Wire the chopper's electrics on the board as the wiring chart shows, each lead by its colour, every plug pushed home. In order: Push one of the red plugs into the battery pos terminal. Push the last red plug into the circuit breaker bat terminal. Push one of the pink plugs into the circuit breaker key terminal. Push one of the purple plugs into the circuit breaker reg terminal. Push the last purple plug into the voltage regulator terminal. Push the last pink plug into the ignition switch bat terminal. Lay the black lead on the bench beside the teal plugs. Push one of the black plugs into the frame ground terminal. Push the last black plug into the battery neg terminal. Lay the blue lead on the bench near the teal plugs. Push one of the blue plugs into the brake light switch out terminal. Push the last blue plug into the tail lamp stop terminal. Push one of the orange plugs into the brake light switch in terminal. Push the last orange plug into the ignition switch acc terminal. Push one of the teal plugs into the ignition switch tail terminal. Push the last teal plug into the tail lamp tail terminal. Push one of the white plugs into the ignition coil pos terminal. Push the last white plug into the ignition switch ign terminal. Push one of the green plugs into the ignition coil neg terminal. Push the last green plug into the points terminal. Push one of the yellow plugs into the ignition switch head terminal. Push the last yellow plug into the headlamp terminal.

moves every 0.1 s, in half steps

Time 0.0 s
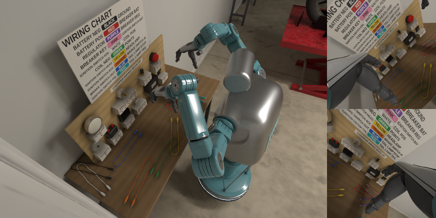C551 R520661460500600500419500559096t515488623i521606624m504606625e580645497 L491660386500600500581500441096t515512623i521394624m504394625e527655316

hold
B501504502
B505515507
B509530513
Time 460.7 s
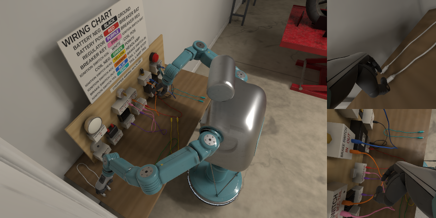C551 R472718457421556477545580539009t518530606i518565608m506544574e542676511 L401772331504600497560500580010t518471606i518435608m506456574e472696317

R573496508516530489500
R566498511516530489500
R560502514515530488500
R554502515511532486500
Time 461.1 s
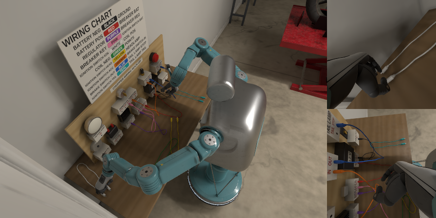C551 R485718460422562498557573537009t518530606i518565608m506544574e543670509 L401772331504600497560500580010t518471606i518435608m506456574e472696317

R549502516504532486500
R546502517501532487500e506482494
R545506519503534488500e511470493
R543510518504534486500e511470490
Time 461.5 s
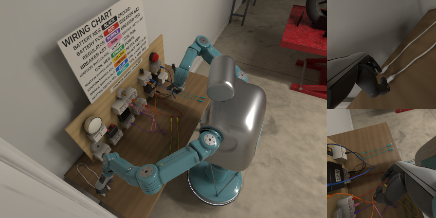C551 R498719465431570520573565522009t518530606i518565608m506544574e544666507 L401772331504600497560500580010t518471606i518435608m506456574e472696317

R542514516501534487500
R539518520501532487500
R538520522503532488500
R535520519503534488500
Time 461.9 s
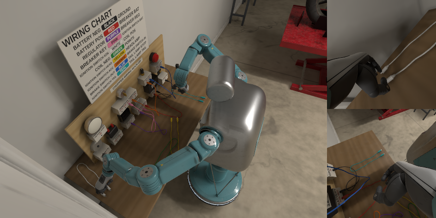C551 R507723469445575537581558505009t518530606i518565608m506544574e546665508 L401772331504600497560500580010t518471606i518435608m506456574e473696317

R533520518503534488500
R532522520501532487500
R532524520501532487500
R531526519503534488500
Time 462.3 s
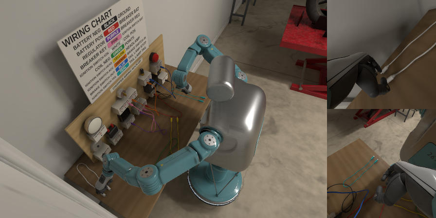C551 R514727474462578549585550485009t518530606i518565608m506544574e546667509 L401772331504600497560500580010t518471606i518435608m506456574e473696317

R530528521503534488500
R530526521503532488500
R528526520503532488500
R526526519503534488500
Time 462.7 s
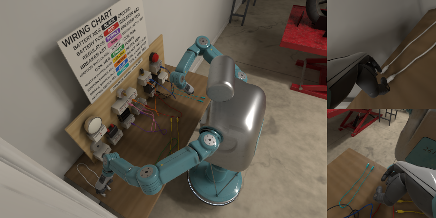C551 R522733479483580558583543465009t518530606i518565608m506544574e546671512 L401772331504600497560500580010t518471606i518435608m506456574e473696317

R527524517500534488500
R529522518496532491500
R531522519493532493500e527512529
R528526520492534495500
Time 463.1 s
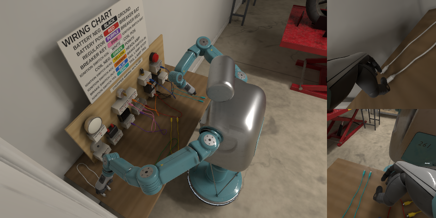C551 R528738483503581558575537445009t518530606i518565608m506544574e550674517 L401772331504600497560500580010t518471606i518435608m506456574e473696317

R528528520492534495500
R527528521490532494500
R527526521489532495500
R527528521490534496500
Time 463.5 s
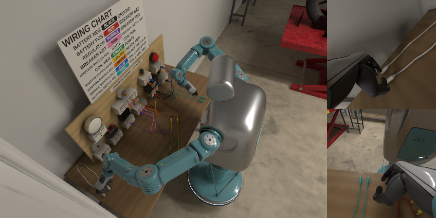C551 R535744487519585549560529426009t518530606i518565608m506544574e558679524 L401772331504600497560500580010t518471606i518435608m506456574e472696317

R525530520492534495500
R524532522490534494500e545536530
R522530521489532495500
R522528521490532496500
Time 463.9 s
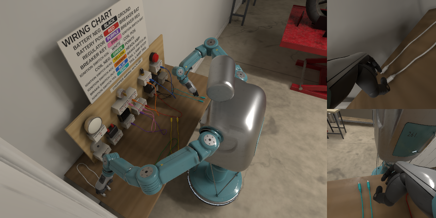C551 R541751491534587536541521411009t518530606i518565608m506544574e568686531 L401772331504600497560500580010t518471606i518435608m506456574e472696317

R523528519492532495500
R523530519492534495500
R522532518492534495500
R521532520490534494500
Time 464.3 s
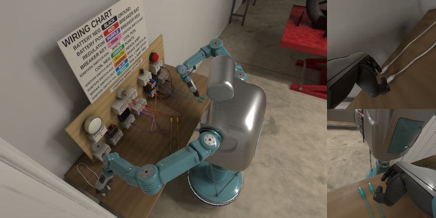C551 R546757494544587521518514403009t518530606i518565608m506544574e578691535 L401772331504600497560500580010t518471606i518435608m506456574e473696317

R522532521489532495500
R521534520490532496500
R522534518492532495500
R521536520492534495500
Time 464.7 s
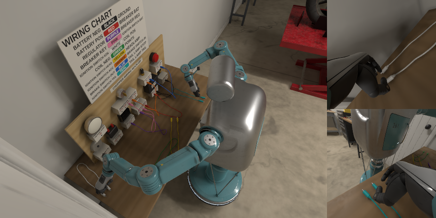C551 R551764497550586503495507400009t518530606i518565608m506544574e587696537 L401772331504600497560500580010t518471606i518435608m506456574e473696317

R521536520492532495500
R519536519490530496500
R514532516492526497500
R511524512495520497500
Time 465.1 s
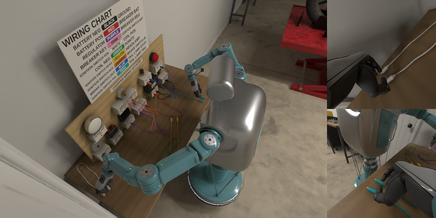C551 R554771501552584486473501404009t518530606i518565608m506544574e596701537 L401772331504600497560500580010t518471606i518435608m506456574e473696317

R509514508497512498500
R505506503
R502502501
hold
hold
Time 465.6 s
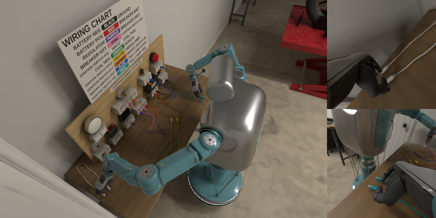C551 R556773502552584482468500405009t518530606i518565608m506544574e597702537 L401772331504600497560500580010t518471606i518435608m506456574e473696317

R504502500
R507506500
R513510498
R515514498
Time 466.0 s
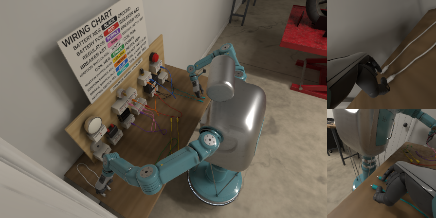C551 R557774501552584482468500405009t518530606i518565608m506544574e598702537 L401772331504600497560500580010t518471606i518435608m506456574e473696317

R517520496
R514524497500498500500
R507524500
R502524501
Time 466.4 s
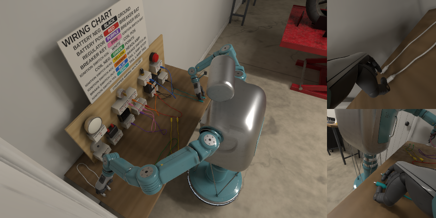C551 R560780501552584482469500405009t518530606i518565608m506544574e599703537 L401772331504600497560500580010t518471606i518435608m506456574e472696317

R499518502
R500512500
R500506500
Rt500499500m500500501
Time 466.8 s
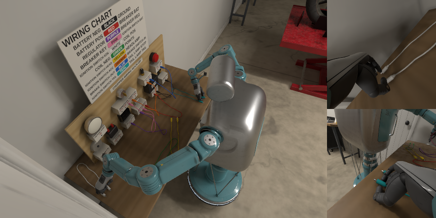C551 R560781501552584482469500405009t518530606i518565608m507544573e598704537 L401772331504600497560500580010t518471606i518435608m506456574e472696317

Rm499500502
Rt499499500
Ri499499500
hold
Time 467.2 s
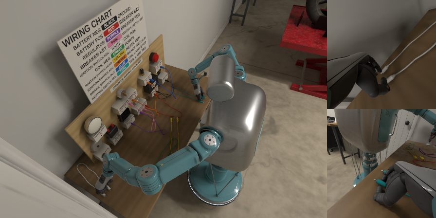C551 R560781501552584482469500405009t518529606i518564607m506543573e598704537 L401772331504600497560500580010t518471606i518435608m506456574e472696317

Rt499503501i500497501
Rt500504500i501495500
Rt500504500m500500501
Rt500503500i501495500
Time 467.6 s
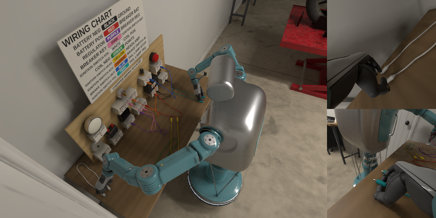C551 R560782501552584483469500405004t518533606i519560608m506543573e598704537 L401772331504600497560500580010t518471606i518435608m506456574e472696317

Ri500498500
Rt499502500i499501500
Rt500499499i500499499
Rt500501498i501496498m500501499
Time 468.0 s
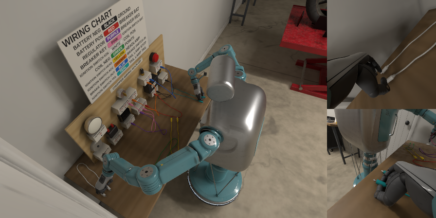C551 R560782501552584483469500405003t518534606i518559607m506543573e598704537 L401772331504600497560500580010t518471606i518435608m506456574e472696317

Rt500504498i501493497m501500497
Rt500505498i501493497m501500497
Rt500506498i501494498m500500497
Rm500500497
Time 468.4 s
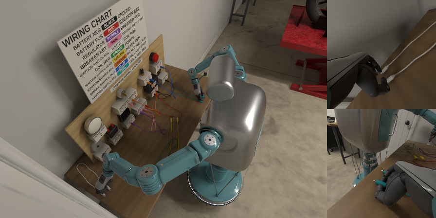C551 R560782501552584483469500405001t518534605i519557607m507543570e598704537 L401772331504600497560500580010t518471606i518435608m506456574e472696317

Rt500506498i501494498m500500497
Rm500500497
hold
Rm500500497
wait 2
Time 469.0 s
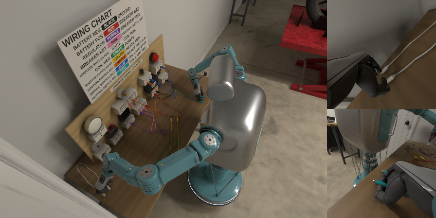C551 R560782501552584483469500405001t518534606i519557607m506543564e598704537 L401772331504600497560500580010t518471606i518435608m506456574e473696317

Rm500501499
R500500500
R500488500
R498472499500498500500
R498460499502490501500t500504498i500496498m500501499
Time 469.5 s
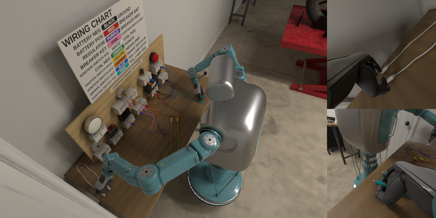C551 R560779501552584483469500405001t518534606i519557608m506544563e599704537 L401772331504600497560500580010t518471606i518435608m506456574e472696317

R498454499506482501500t501502499i500497499m500501500e494476501
R496452495508474503500m500500501
R495452490508468503500
R491456488508466503500t500503499i501496498
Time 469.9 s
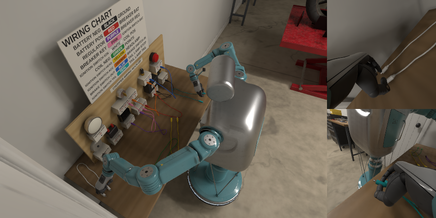C551 R559769501552585496486504401002t519534606i518557608m506545564e597699537 L401772331504600497560500580010t518471606i518435608m506456574e473696317

R488458485509466501500t500502499
R484462483509466501500i501497498
R484466481508466503500i500497498
R482470479508468503500m500500501
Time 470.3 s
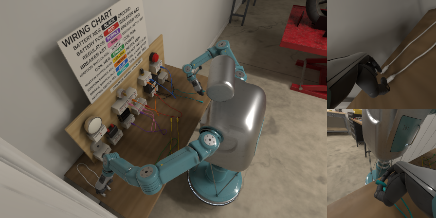C551 R556761498549586515511511401002t519534606i519557608m506545564e588695537 L401772331504600497560500580010t518471606i518435608m506456574e472696317

R482474477508468503500
R480474476510466504500
R478474475510466504500
R476476474508468503500
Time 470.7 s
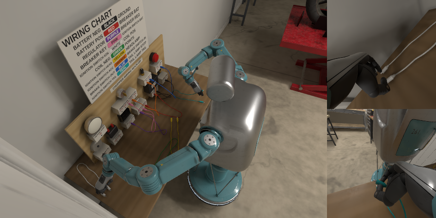C551 R551755494541585532535518408002t519534606i518557608m506545565e577691535 L401772331504600497560500580010t518471606i518435608m506456574e472696317

R474476474508468503500e438472478
R470476477508466503500
R470476477508466503500
R473476476508468503500
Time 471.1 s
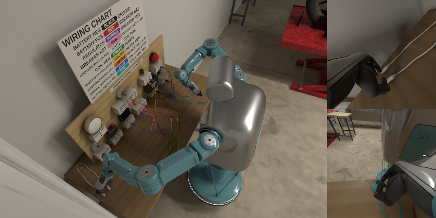C551 R545750489530584546556524420002t519534606i518557608m506545565e564685529 L401772331504600497560500580010t518471606i518435608m506456574e473696317

R473476476510468504500
R473474476510466504500
R471472475508466505500
R473470476507468507500
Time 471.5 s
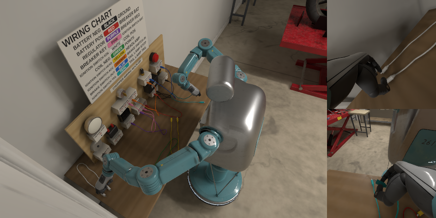C551 R538744484515581557572530438002t519534606i518557608m506545565e553681522 L401772331504600497560500580010t518471606i518435608m506456574e473696317

R472470478506468509500
R472466478504470512500
R469462478503472518500
R463462477502472520500
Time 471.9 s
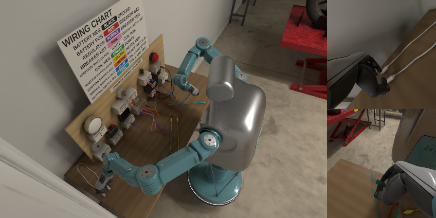C551 R531737479494579561581540457002t519534606i518557608m506545565e548675516 L401772331504600497560500580010t518471606i518435608m506456574e473696317

R454460476502472520500
R448460474502472520500
R444462472502470520500e488458462
R445462471502470520500e493448458
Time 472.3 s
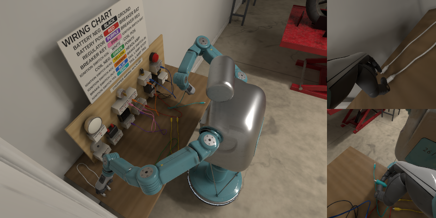C551 R520729474470576558582552474002t519534606i518557608m506545565e545668509 L401772331504600497560500580010t518471606i518435608m506456574e473696317

R444462472502472520500
R441464473502472520500t499502499
R439468476502472520500
R438470478502470520500
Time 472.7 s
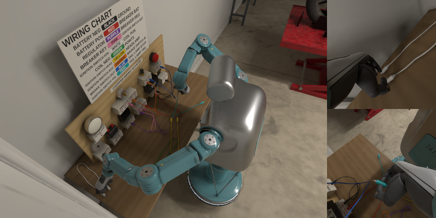C551 R508722469451570552578562490002t518534606i518557608m506545565e544661503 L401772331504600497560500580010t518471606i518435608m506456574e472696317

R441472477502470520500t500502499
R443478478502472520500i501496498
R444482480502472520500
R447488483502470520500
